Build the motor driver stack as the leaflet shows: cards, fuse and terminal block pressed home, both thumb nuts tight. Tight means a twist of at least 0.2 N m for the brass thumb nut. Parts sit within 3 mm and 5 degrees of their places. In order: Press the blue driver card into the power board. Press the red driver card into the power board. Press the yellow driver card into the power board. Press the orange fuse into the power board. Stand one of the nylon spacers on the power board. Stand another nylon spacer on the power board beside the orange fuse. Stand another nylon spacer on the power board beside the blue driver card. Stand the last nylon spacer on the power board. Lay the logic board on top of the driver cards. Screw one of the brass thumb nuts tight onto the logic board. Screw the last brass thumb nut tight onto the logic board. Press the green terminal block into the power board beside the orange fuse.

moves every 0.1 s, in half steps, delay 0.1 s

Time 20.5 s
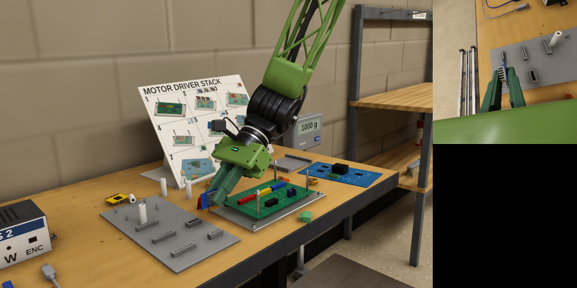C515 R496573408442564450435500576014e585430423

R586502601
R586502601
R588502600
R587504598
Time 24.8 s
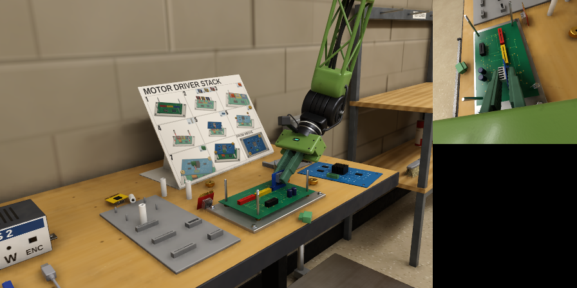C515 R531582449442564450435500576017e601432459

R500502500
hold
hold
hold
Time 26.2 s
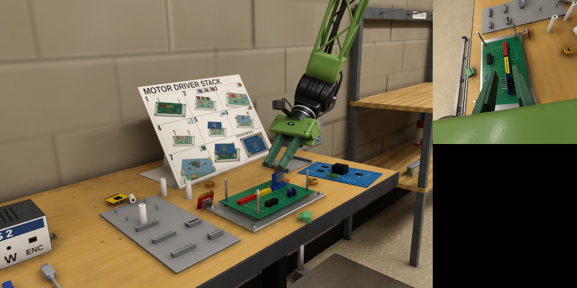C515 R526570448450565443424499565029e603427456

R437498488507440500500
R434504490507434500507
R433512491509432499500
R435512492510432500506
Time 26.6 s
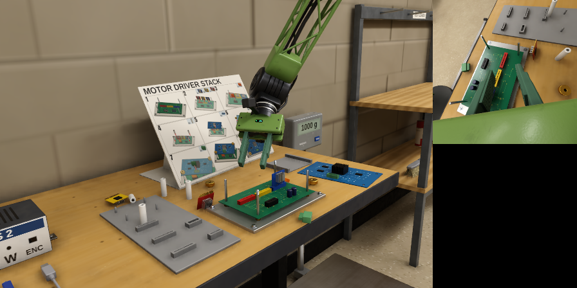C515 R513571446481569430403496523042e591440453

R437510491510432500500
R438510492507434500506
R439510494507438500500
R442510494507442500500
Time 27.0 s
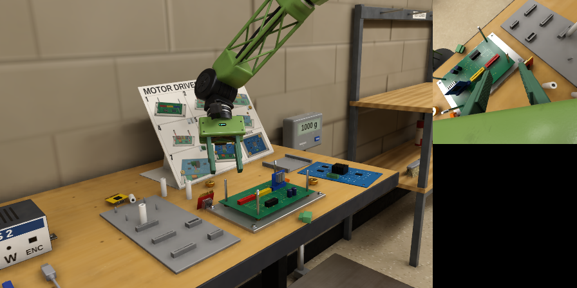C515 R500573445515573434403497475053e576460447

R447508494507446500500
R451510493506450498500
R463512492504460499500
R474516494503470500503
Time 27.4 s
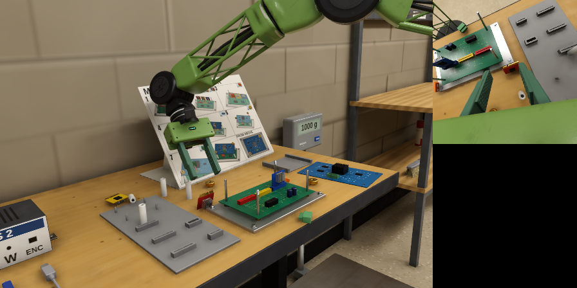C515 R489575444537576447418500442053e565481440

R488514494500482500503
R495514493500492500500
R500512497
R502506499
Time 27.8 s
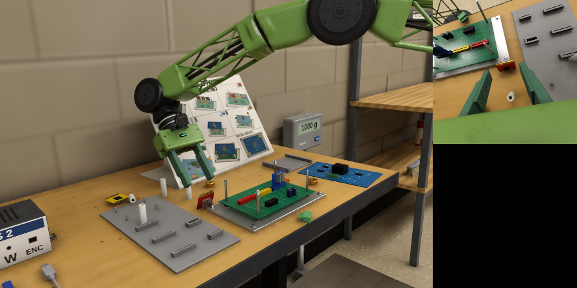C515 R488577443542577451424500435056e563487437

hold
hold
hold
hold
hold
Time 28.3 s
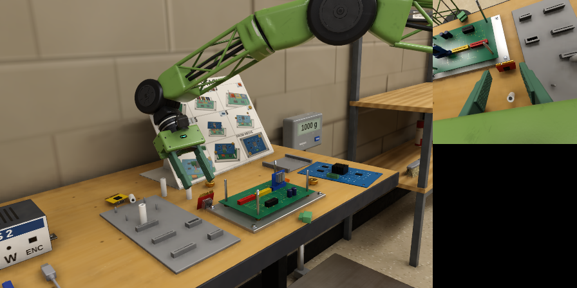C515 R488578443541576451424500435056e563487437

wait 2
R500508497
R504518495
R506530491
R509536489502500499500
R508538487
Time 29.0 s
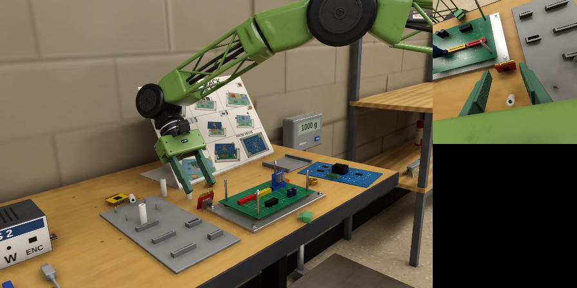C515 R489582441541576451424500435056e562488437

R507534490500502500500
R505524494
R505514497
R500506497
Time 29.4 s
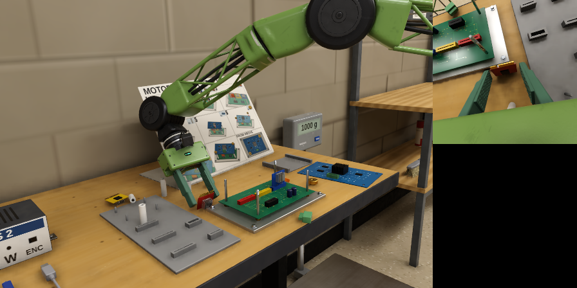C515 R490588439541576450423500436056e562489436

hold
R500500500500500500460
R502500499500500500460
R500500500500500500460
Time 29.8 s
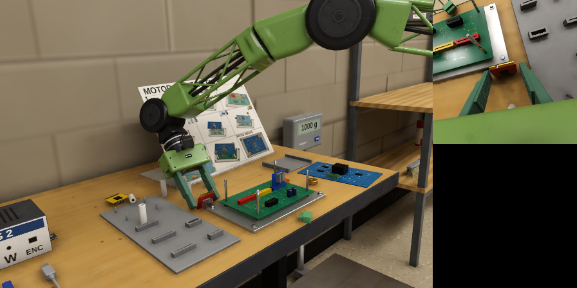C515 R490589439541576451423500436051e562489436

R500500500500500500460
R500500500500500500490
R500500500500500500490
R500500500500500500490
hold
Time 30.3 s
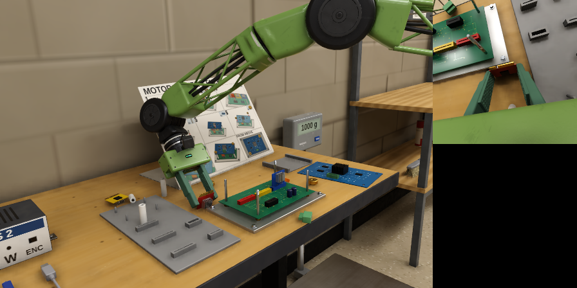C515 R491589439541576451423500436045e562489436

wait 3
R500492500
R500484500502500499500
R503474508508508497500
R508472514514516495500
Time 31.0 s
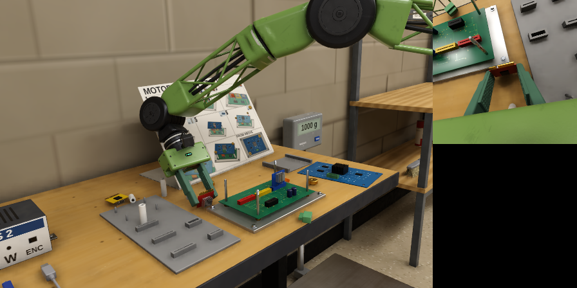C515 R491587439541577451423501437045e562486436

R517472527526530491500
R523480535535542487500
R528488546544552483500
R533498553551558481500
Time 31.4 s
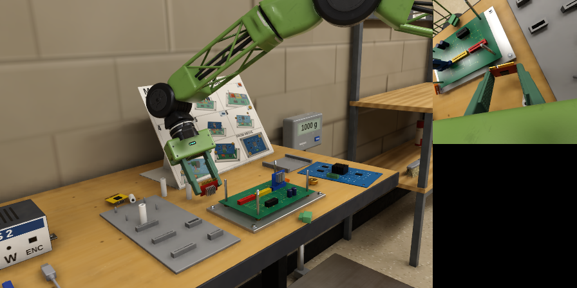C515 R494582445536583458410519460045e567472437

R534502555552560483500
R534500555552560483500
R535500553551560481500
R535502553551560481500
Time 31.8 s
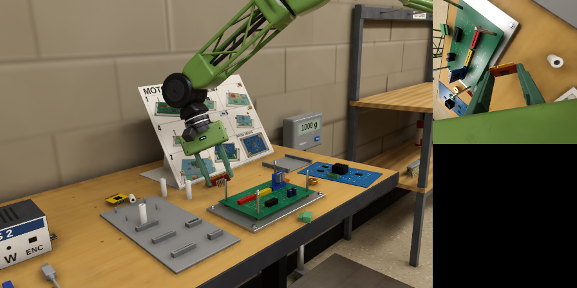C515 R502582457533591475408537513045e572461438

R534502552551558481500
R534500552551558481500
R534502552551558481500
R534500552551558481500
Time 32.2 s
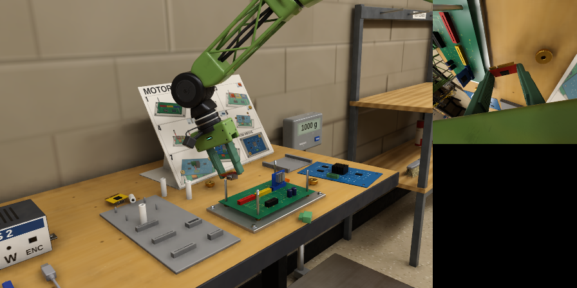C515 R509582468538592494430534563045e573458438

R533502550551558481500
R535504549549556482500
R530506542541548485500
R523508533532536487500
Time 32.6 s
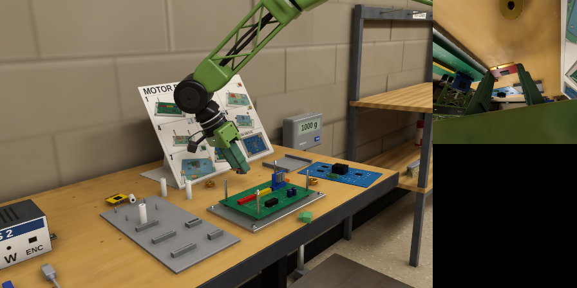C515 R516583479550587507466512593045e573462440

R512512521520522491500
R507514510511512495500
R505512504
R501508502502502499500
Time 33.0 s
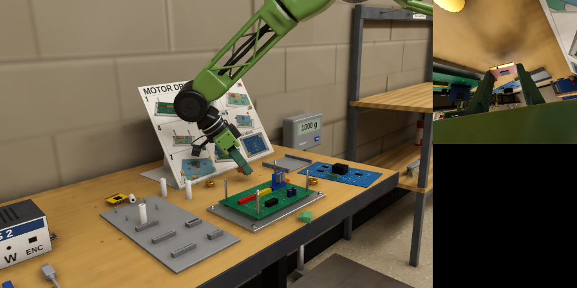C515 R519585483556583510481500598045e571466441

R500504500
hold
hold
hold
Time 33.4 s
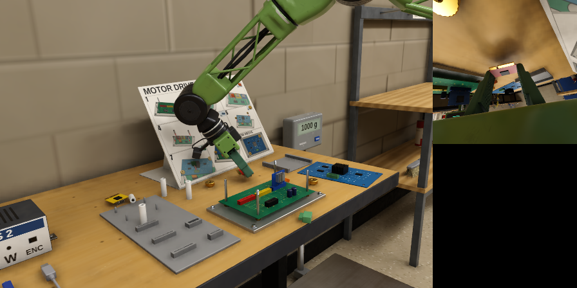C515 R519586483556582510482500598045e571467441

hold
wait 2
R500506500
R499510498
R499512498
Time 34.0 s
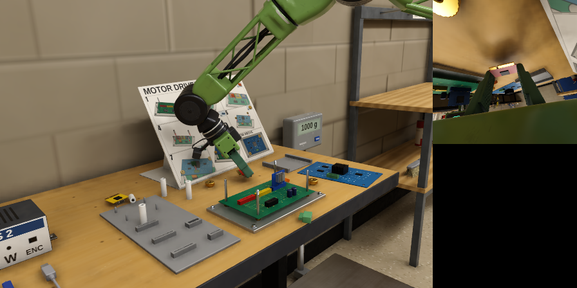C515 R519587483556582510482500598045e571467441

R499512498
R500510500
R500508500
R500504500
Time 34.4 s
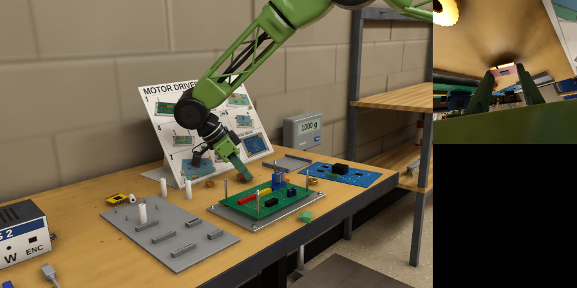C515 R519589482556582510482500598045e570469441

hold
hold
R500502500501500502510
R500502500501500502508
hold
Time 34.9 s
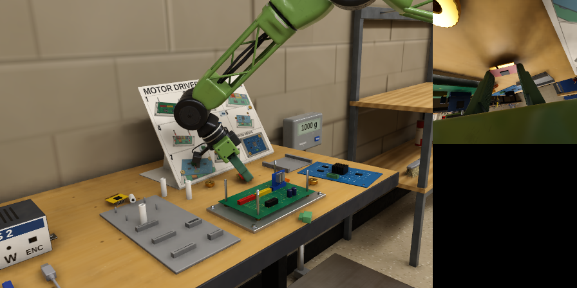C515 R519589482555583511482499598049e570469441

hold
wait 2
R500494500
R500486500498500501500
R500482500497500510500
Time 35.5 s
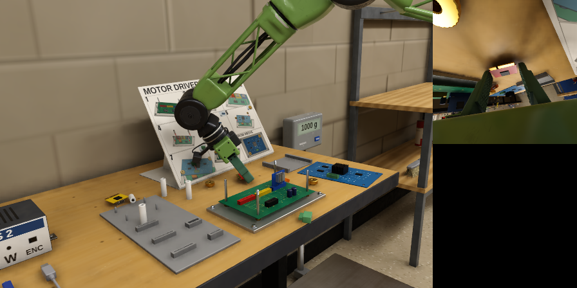C515 R519589482555583511482499598053e570467441

R500484500495500521500
R500484500493498535500
R499490498489498547500
R497494495486500556500
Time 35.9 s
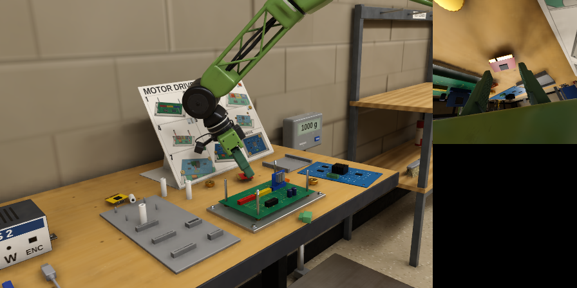C515 R519586482539592507481500598053e578453443

R495498493484500560503
R495496493487500558500
R495494496489502554500
R497494500491502546500
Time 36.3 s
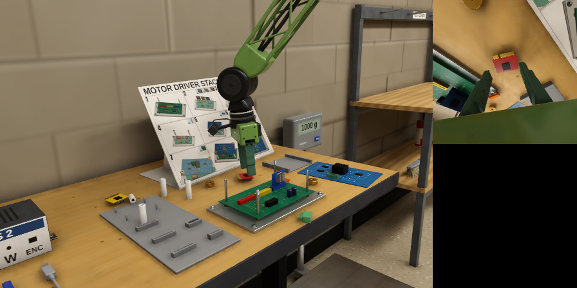C515 R518585481499600498480502598056e591436447

R498494504493502539500
R501496504496500532500
R501496504496500525500
R501498504496500522503
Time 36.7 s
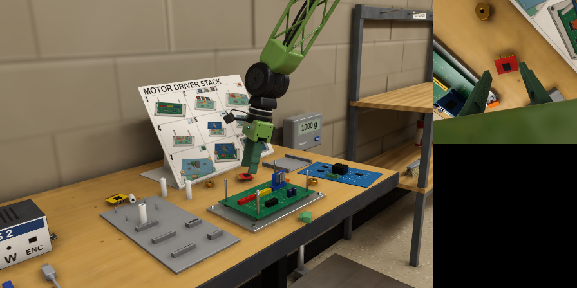C515 R518584481473596494481501598056e597431451

R500498500497500520503
R500500500496502518500
R500500500496502518500
R501500502496500518500
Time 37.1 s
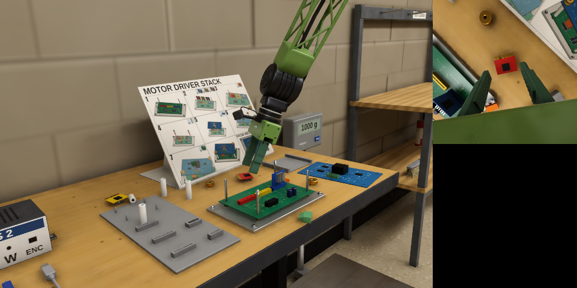C515 R518584482460591492481501598059e599430454

R500498497496498518500
R499498498497498520500
R498500497495500523500
R499500496492500527500
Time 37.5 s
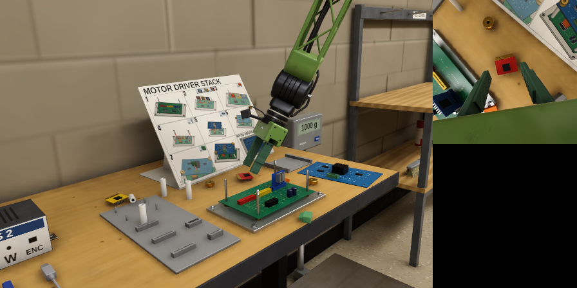C515 R518583481448584489481501598059e601431458

R498500497490500531500
R498496497490500541500
R496492501491500550500
R499490508493502552500
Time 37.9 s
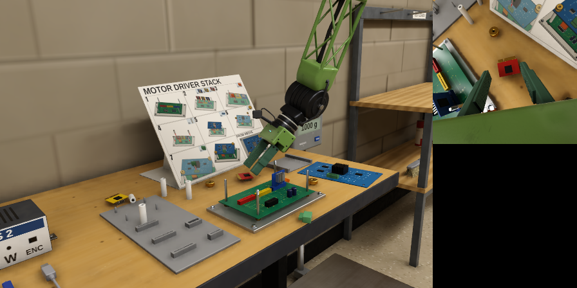C515 R517583481428567484480502598059e602436465

R501490509495502548500
R502492506497502537500
R501496504496500525500
R500496500
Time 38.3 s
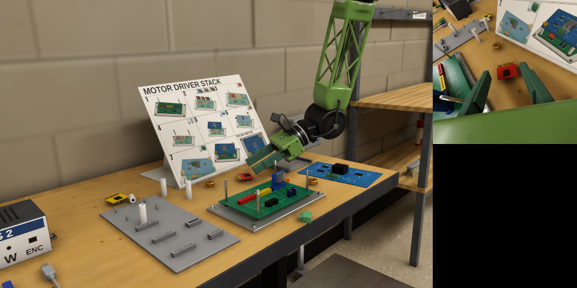C515 R518581482411543484482500598059e601444473

hold
hold
hold
hold
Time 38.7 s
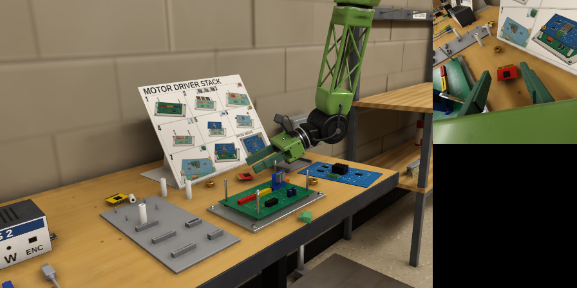C515 R518581482410539483481500598059e601445473

R500500500501500502500
hold
hold
hold
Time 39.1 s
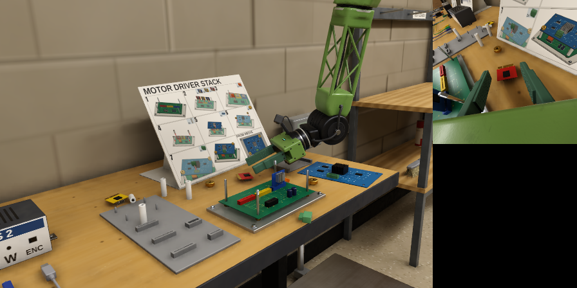C515 R518581482409539483481500598059e601445473

R494508499
R488516496
R482526496
R481526494
R485522496
